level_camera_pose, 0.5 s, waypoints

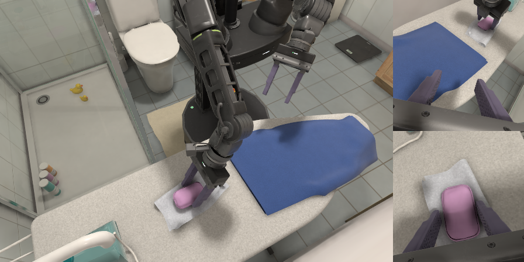R -44 717 263, -44 85 -29, -46 7 89, 63. L 224 607 532, -39 67 -63, -85 -1 52, 60. Camera 1625, -4 83 56, 100 4 0
R489679316456585471454507589063 L556652383461567437415499552060

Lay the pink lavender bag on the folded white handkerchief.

R493670320456585470454507589076
